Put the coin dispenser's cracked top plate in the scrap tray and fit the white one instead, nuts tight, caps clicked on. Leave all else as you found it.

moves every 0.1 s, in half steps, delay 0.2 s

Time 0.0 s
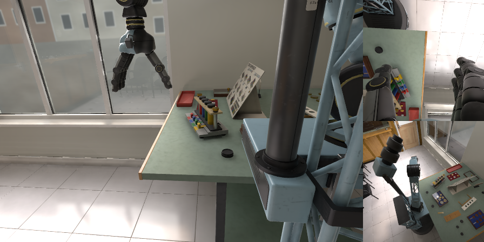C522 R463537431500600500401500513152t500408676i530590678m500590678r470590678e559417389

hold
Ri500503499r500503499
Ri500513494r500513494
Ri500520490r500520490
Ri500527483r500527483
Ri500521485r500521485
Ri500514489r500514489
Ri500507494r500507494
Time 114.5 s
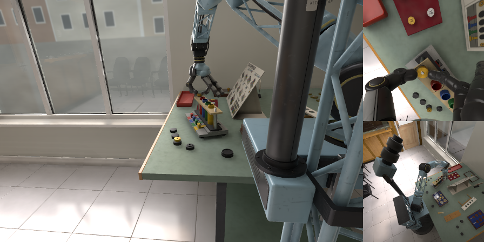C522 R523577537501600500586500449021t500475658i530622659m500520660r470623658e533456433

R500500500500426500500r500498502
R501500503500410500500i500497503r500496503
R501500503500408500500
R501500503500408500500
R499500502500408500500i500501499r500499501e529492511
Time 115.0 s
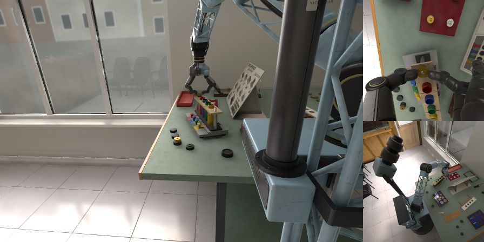C522 R523576537501600501598499520021t500475658i530617664m500520660r470616664e540453436

R499500502499410502500
R499502502499410502500
R499502502500410500500i500499500
R499500502500410500500
R499500502500408500500i500497502m500495498
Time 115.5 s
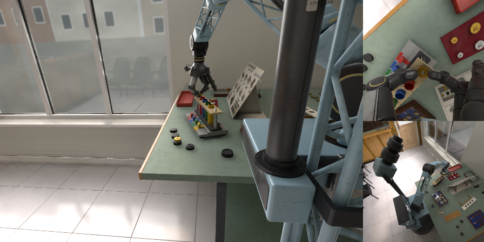C522 R523576537500600501548499588021t500476658i530617663m500520660r470616664e549451439

R499500502499408502500
R497500501499410502500t500504498i500497502m500494498r500499501
R498500499500410500500t500505498i500497502m500492498r500498501
R498500499500410500500
R498502499499410502500t500507497i500497502m500491496
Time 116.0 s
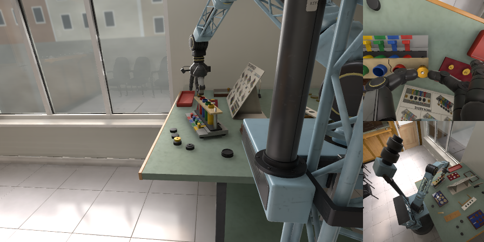C522 R523576538500600500471500596021t500475658i530613666m500519660r470615665e558450443

R499502497499410502500i500496503m500490496r500496503
R499502497500410500500t500508496i500496503m500490495r500495503
R499502497500410500500i500496502m500489495r500494504e526502512
R501502498500408500500
R501502498500408500500t500509495i500497502m500487494r500496502
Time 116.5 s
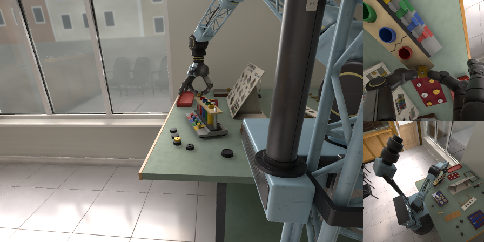C522 R522576537500600500405500532020t500475658i530607669m500519660r470608669e567450446

R501502498498410499500
R501502498497410501500t500510495i500497502m500486493r500496502
R501502498499410502500i500496502m500485493r500497502
R503502499500410500500t500511494i500496502m500485492r500497502
R502502501500410500500i500496502m500484492r500497502
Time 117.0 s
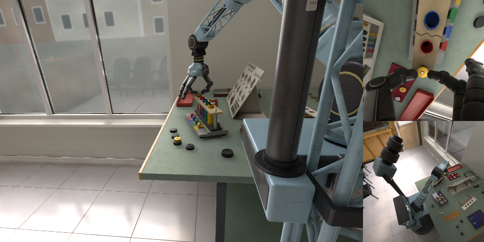C522 R522576537500600499411499455020t500475658i530604672m500519660r470604672e576452450

R502502501500434500500t500512494i500496502r500496502
R502502501500470500500i500496502m500482491r500496502
hold
Rt500513493i500497502m500481490r500497502
Rt500512493i500497502m500482490r500497501
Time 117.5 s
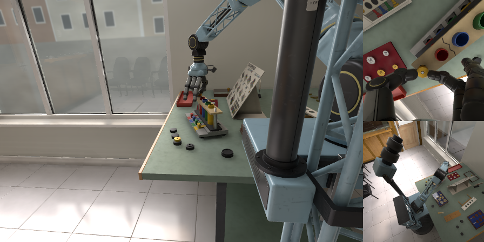C522 R522576537500600500442500418020t500475658i530598674m500519660r470598675e581453452

R499502502500504500500t500506497i500499500m500491496r500499500
R501502503500508500500t500499500i500502499m500499500r500502499
R501502503500532500500m500501500
R501502503500566500500i500502499
R499502502500588500500t500498500m500501500
R500500500500594500500t500497500m500502500
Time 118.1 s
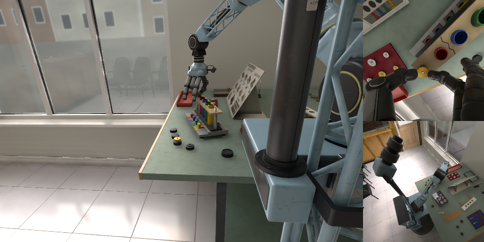C522 R522576537500600499429500429021t500475658i530599674m500520660r470599674e579453452

R500500500500594500500t500494500i500503498m500506500r500503498
R502500501500592500500t500496500i500514492r500514492
R501500503500590500500t500499500i500516490m500503500r500516490
R500500500500590500500t500501500i500515490r500516489
R500500500500592500500t500502500i500512491r500513490
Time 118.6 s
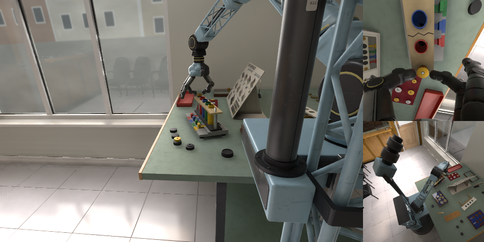C522 R522576537499600500400499510032t500470658i530607670m500526660r470607670e570451448

R502498501500592500500r500509493
R502498501500590500500i500506495r500506495
R501500498500590500500i500504497
R501500498500590500500e459500483
R503500499500590500500
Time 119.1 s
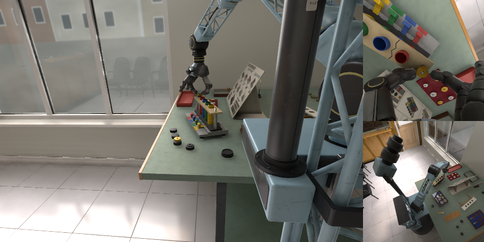C522 R522576537499600500451499587030t500472658i530623658m500526660r470624657e561450444

R502500501500592500500
R502500501498592499500
R500500500498590499500
R501500498501590498500
R501500498501590498500
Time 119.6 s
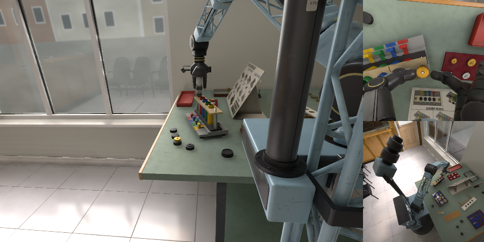C522 R523576538499600500528500596030t500472658i530624657m500526660r470624657e551451440

R501500498500590500500
R501502498500590500500
R501500498500592500500
R501498498500592500500
R500500500501590498500
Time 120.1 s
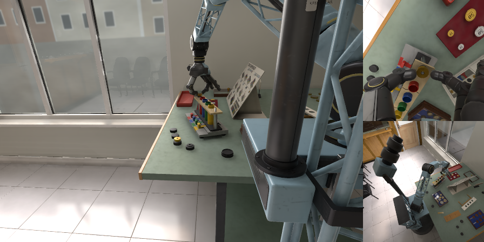C522 R523577537500600500592500540030t500472658i530624657m500526660r470624657e542453437

R500500500501590498500
R498500499500590500500
R500500500500580500500
R502500501500544500500
R500500500500512500500
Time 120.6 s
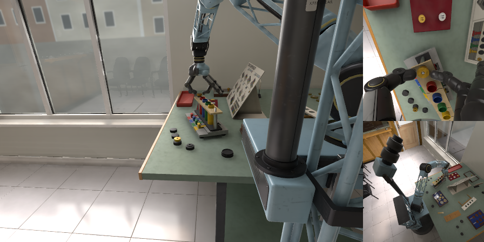C522 R523576537500600500590500456030t500472658i530624657m500526660r470624657e533456433

hold
hold
Rt500502500m500497500
R503500499500496500500t500505500m500495500
Rm500495500
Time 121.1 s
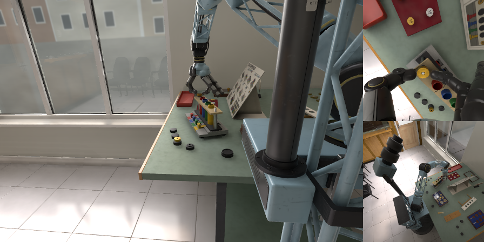C522 R523576537500600500584500446029t500472658i530624657m500525660r470624657e533456433

R500498500500496500500t500504500m500495500
Rt500498500m500495500
R501500498500490500500t500500499m500497499r500499501e494502498
R500502500500458500500t500502498i500495504m500495497r500495504e508496503
R499502502500426500500i500493506r500493506
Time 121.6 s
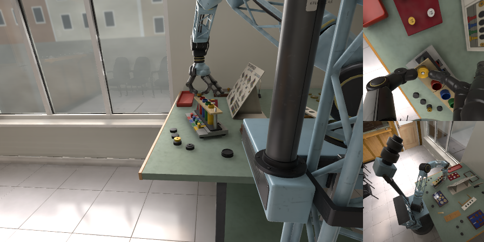C522 R523576537500600500587500450022t500474658i530624657m500520661r470624657e533456433

R501500503500412500500t500504499i500492506m500495498r500492506
R501498503500408500500i500492506r500493505
R499500502500408500500i500493505r500493505
R500500500500408500500
R500500500500410500500
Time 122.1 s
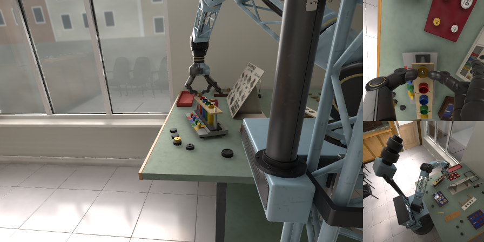C522 R523576537501600501596499528021t500475658i530614666m500520660r470614665e541453436

R500500500499410502500
R500500500499408502500
R500500500500408500500
R500500500500410500500
R500500500499410502500
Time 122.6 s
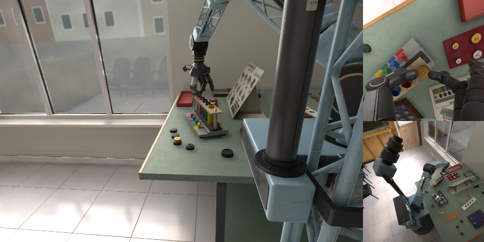C522 R523576537500600501540499592021t500475658i530611667m500520660r470611667e551451440

R499500502499410502500
R500500500500410500500e529500511
R500500500500408500500
R500502500500408500500
R500502500499410502500
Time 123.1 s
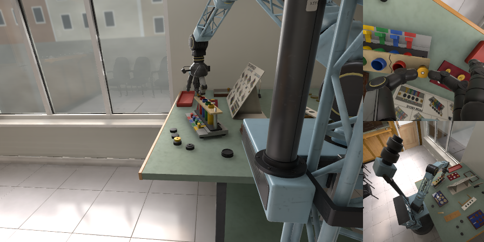C522 R522576537500600500455500589021t500475658i530611667m500520660r470611667e560450443

R500502500499410502500
R500502500500410500500
R500502500500408500500
R501500498500408500500
R501500498500410500500
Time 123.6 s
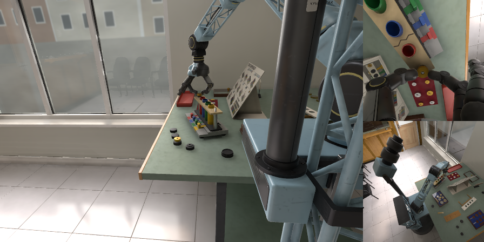C522 R522576537500600500403500523021t500475658i530611667m500520660r470611667e569451447

R501500498500410500500i500498501m500495498r500499501
R500502500499410502500
R502502501499408502500t500504498i500498501m500494498r500498502
R502502501500408500500i500497502r500496502
R500500500500434500500t500505498i500496503m500492497r500496502e516506508
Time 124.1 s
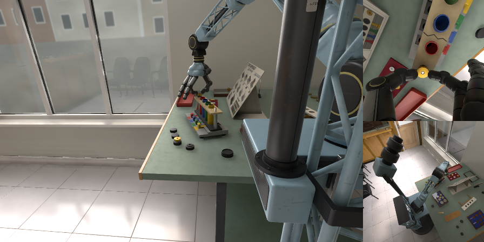C522 R522576537499600499420499440021t500475658i530609668m500520660r470610668e579453451

R500500500500472500500t500505497i500494504r500496502
Rt500506497i500494504m500491496r500494503
Rt500507497i500494503m500490496r500493504
Rr500493504
R500502500500502500500t500503498i500499500m500495498r500499500
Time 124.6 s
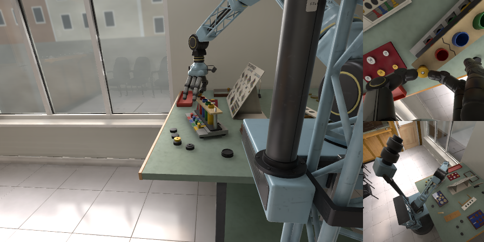C522 R522576537500600499442499419021t500475658i530602673m500520660r470602672e581453452

R500502500500506500500t500499500i500504498m500499500r500505497
R500502500500530500500m500501500
R500502500500564500500t500499500r500504498
R499502502498586499500t500498500m500502500
R499500502498592499500t500497500m500502500
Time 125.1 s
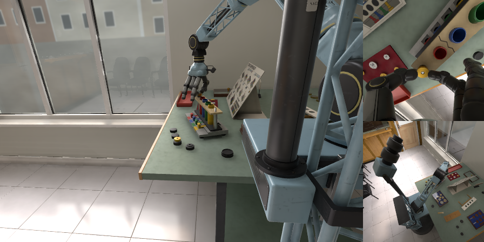C522 R522576537500600499418499442023t500474658i530604672m500521660r470605671e579452451

R500502500500592500500t500495500m500504500
R500500500500592500500t500497500i500504498m500504500r500503498
R502498501500592500500t500499500i500512492r500511493
R501498503501590498500t500501500i500515489r500515490
R500498500501590498500i500514490r500514490
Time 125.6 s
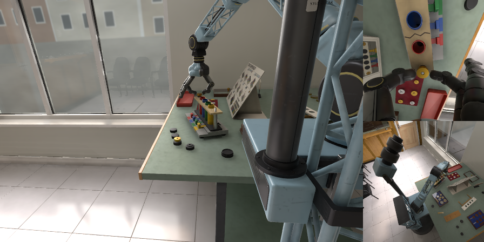C522 R522576537499600499402499519031t500471658i530608669m500525660r470609669e570451448

R500498500500592500500i500510492r500509493
R503500499500592500500r500505496
R503500499500590500500i500502498
R500498500500590500500i500505496r500501499
R502500501500590500500
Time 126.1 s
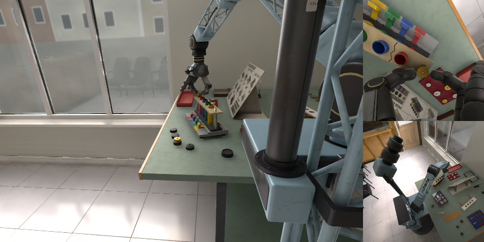C522 R522576537499600500459500591030t500472658i530621660m500526660r470624657e561450444

R503500499500590500500i500503497
R503500499500592500500r500503498
R503498499500592500500
R501500498500590500500r500502498
R501500498501590498500e459506483
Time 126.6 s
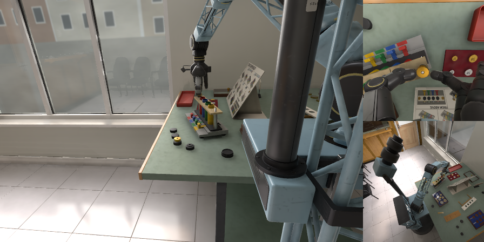C522 R523576537499600500536500593030t500472658i530625657m500526660r470624658e552451440

R501500498501590498500
R500500500500590500500
R502500501500590500500
R501500498500592500500
R498500496500592500500
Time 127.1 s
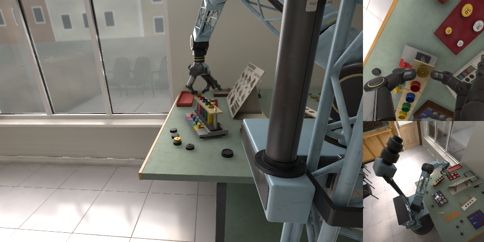C522 R523576537500600500597500524030t500472658i530625657m500526660r470625657e542453436

R498500499500590500500
R500500500501590498500
R500500500501578498500
R499500497500544500500
hold
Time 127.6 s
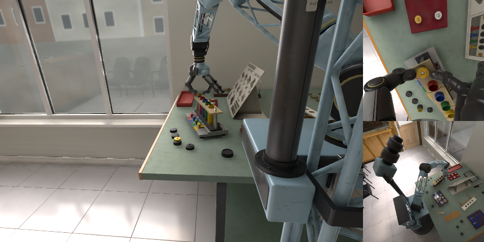C522 R523576537501600501587500451030t500472658i530625657m500526660r470625657e533456433

R502500501
hold
Rt500503500m500497500
Rt500505500m500495500
R501500498500498500500m500495500
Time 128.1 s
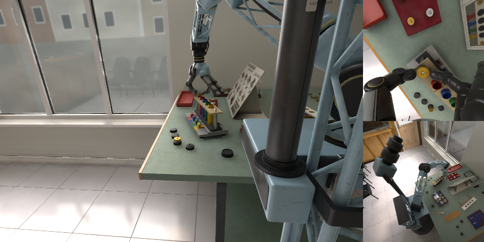C522 R523576537501600500584500446029t500472658i530625657m500525660r470625657e533456433

R500500500500496500500t500504500m500495500
R501500498500496500500t500498500m500495500
R501500498500496500500t500500499i500499501m500497499r500499501e494502498
R500502500500486500500t500502498i500495505m500496497r500495505
R501502503500452500500i500493506r500493506
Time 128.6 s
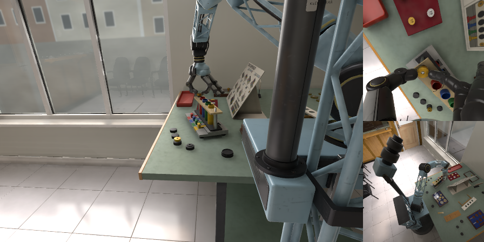C522 R523576537501600500586500448022t500474658i530625657m500520661r470625657e533456433

R501500503500422500500t500504499i500493506m500495498r500494505
R501500503500410500500i500495504r500495504
R501500503500408500500i500495503r500495503
R502500501500408500500r500496503
R502502501500408500500i500496503r500496503
